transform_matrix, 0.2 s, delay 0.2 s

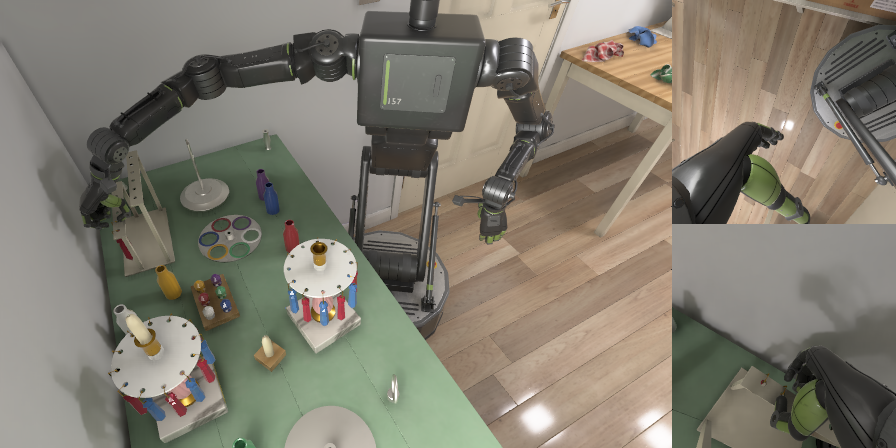R 407 -721 893, -10 16 -98, 49 -85 -18, 12, tips 17 28 107, 17 66 108, 7 43 74, -10 40 66, -22 39 60. L 84 267 698, -78 7 -62, -62 -20 76, 96, tips 15 12 123, 21 -106 124, 4 -106 125, -13 -107 122, -28 -104 102. Base. Camera 1026 -65 1630, -68 -10 -73, -13 99 -1
right matrix: 0.866 0.491 -0.098 0.407 0.500 -0.852 0.156 -0.721 -0.007 -0.184 -0.983 0.893; gripper: 0.012; thumb: 0.017 0.028 0.107; index: 0.017 0.066 0.108; middle: 0.007 0.043 0.074; ring: -0.010 0.040 0.066; little: -0.022 0.039 0.060
left matrix: 0.071 -0.624 -0.778 0.084 -0.978 -0.196 0.068 0.267 -0.195 0.757 -0.624 0.698; gripper: 0.096; thumb: 0.015 0.012 0.123; index: 0.021 -0.106 0.124; middle: 0.004 -0.106 0.125; ring: -0.013 -0.107 0.122; little: -0.028 -0.104 0.102
base: 0.000 0.000 0.000

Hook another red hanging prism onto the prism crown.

right matrix: 0.870 0.483 -0.096 0.407 0.493 -0.856 0.158 -0.721 -0.006 -0.185 -0.983 0.893; gripper: 0.005; thumb: 0.018 0.033 0.107; index: 0.018 0.061 0.108; middle: 0.007 0.044 0.073; little: -0.021 0.039 0.060
left matrix: 0.071 -0.623 -0.779 0.084 -0.978 -0.195 0.067 0.267 -0.194 0.758 -0.623 0.698
base: 0.000 0.000 0.001
